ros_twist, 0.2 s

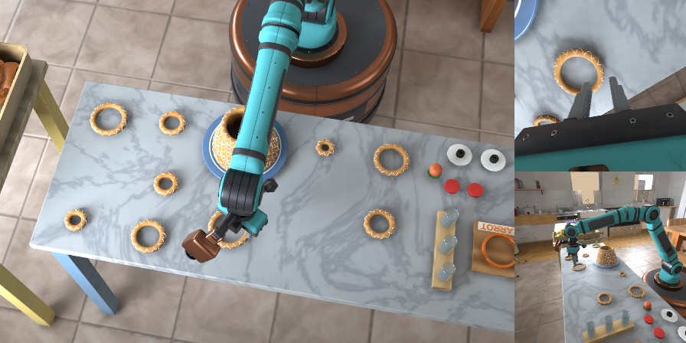R 943 84 79, 0 0 -100, 30 95 0, 30. Camera 1485 315 1620, -41 -15 -90, -33 95 -1

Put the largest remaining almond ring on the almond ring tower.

twist: {linear: {x: -0.005, y: 0.001, z: -0.098}, angular: {x: 0.00, y: 0.00, z: 0.00}}
gripper: {position: 0.030}
